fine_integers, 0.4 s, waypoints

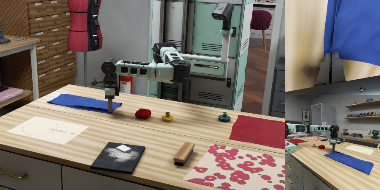R 661 -247 19, -1 0 -100, -92 -40 1, 2. Camera 2324 608 724, -88 -36 -32, -39 92 3
66146,-24679,1923,26272,-17144,-87,181

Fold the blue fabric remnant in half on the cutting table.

66137,-24709,1888,26274,-17158,-92,1981
